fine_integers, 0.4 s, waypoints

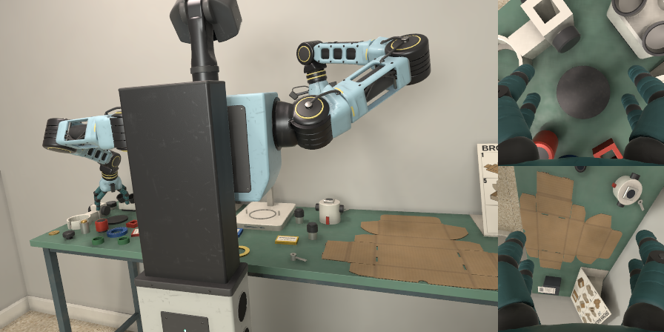R 389 -239 1150, 3 -17 -98, 98 17 0, 112, tips 19 -66 131, 19 66 131, -19 66 131, -19 -66 131. L 453 655 860, 30 34 -89, 74 -67 0, 98, tips 19 58 131, 19 -57 131, -19 -57 131, -19 58 131. Base. Camera -711 -337 1262, 93 30 -20, 29 -95 -7
38860,-23891,115004,19302,22992,-1741,11170,1857,-6603,13109,1857,6601,13109,-1857,6598,13110,-1857,-6599,13110,45278,65465,86016,-26353,-11702,-6290,9828,1858,5757,13092,1857,-5691,13128,-1857,-5743,13129,-1857,5774,13087,0,0,0

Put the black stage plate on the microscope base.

38869,-23880,115003,19306,22997,-1731,11170,1857,-6583,13117,1857,6567,13123,-1857,6567,13123,-1857,-6567,13123,45335,65240,80658,-26358,-11746,-6377,9909,1858,5802,13110,1857,-5752,13155,-1857,-5739,13155,-1857,5744,13157,1,-5,0
